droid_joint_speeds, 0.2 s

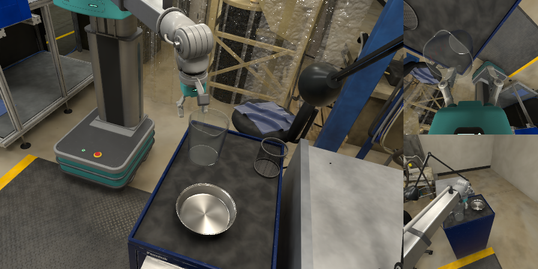R joints -49 229 229 5 -89 14, 658 720 184, -6 8 -100, 57 -82 -9, 53. Torso joints 789. Camera 1250 860 609, -76 -14 -63, -27 95 12

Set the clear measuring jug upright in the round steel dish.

[-0.02, -0.008, -0.008, -0.04, 0.00, -0.09, 0.24, -0.001]
